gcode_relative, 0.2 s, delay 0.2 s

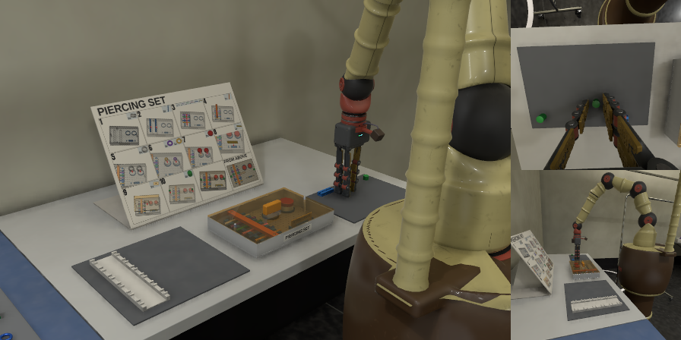R 538 -237 23, 0 0 -100, -15 99 0, 30. Base. Camera -428 726 605, 77 -52 -37, -56 -83 2

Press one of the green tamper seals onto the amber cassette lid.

G91 G1 X0.3 Y-0.2 Z-0.7 A0.0 B0.0 C0.0 S7.6
